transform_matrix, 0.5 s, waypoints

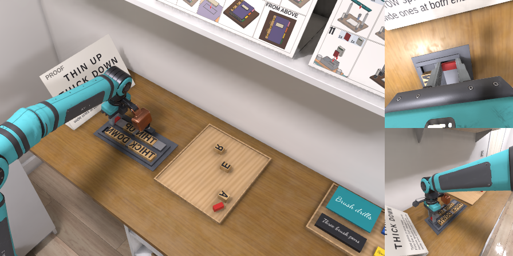R 742 73 32, 1 21 -98, 100 -8 0, 33. Base. Camera 13 -717 1137, 57 34 -75, 52 -85 1
matrix: 0.082 0.996 0.015 0.742 0.974 -0.084 0.210 0.073 0.211 -0.003 -0.978 0.032; gripper: 0.033
base: 0.000 0.000 0.000

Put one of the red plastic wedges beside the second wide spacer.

matrix: 0.084 0.996 0.012 0.742 0.974 -0.085 0.209 0.073 0.209 -0.006 -0.978 0.024; gripper: 0.023
